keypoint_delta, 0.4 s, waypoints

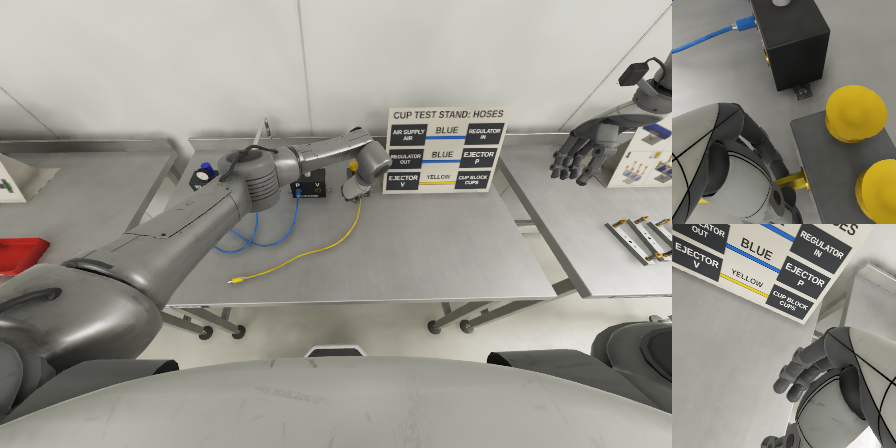R 508 341 361, -12 86 -50, 19 52 84, 43, tips 14 21 134, 25 80 135, 7 80 135, -11 81 131. L 89 626 563, 41 84 36, 87 -47 11, 0, tips 18 -40 121, 19 -63 122, 7 -48 68, -11 -47 60. Base. Camera 1506, 0 82 57, 100 0 0

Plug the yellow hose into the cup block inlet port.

R500500500t500500500i500499500m500499500r500499500 L500500500507496500492504498t499508500i499493500m500501503r500501502 B500500500
